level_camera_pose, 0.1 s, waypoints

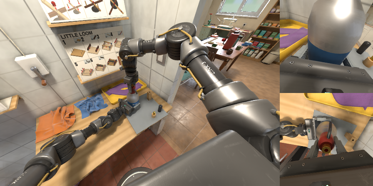R -56 450 500, 0 100 0, 45 0 89, 48. L -48 604 509, 64 17 75, 76 0 -65, 92. Base. Head -22 45. Camera 668, 0 70 71, 100 0 0
R486612375500600500545500589048 L488651377564517575576500435092 B500500500 E500500

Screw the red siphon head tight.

R486613375500600500567500575045 L488651378565518574575500434080 B500500499 E499500
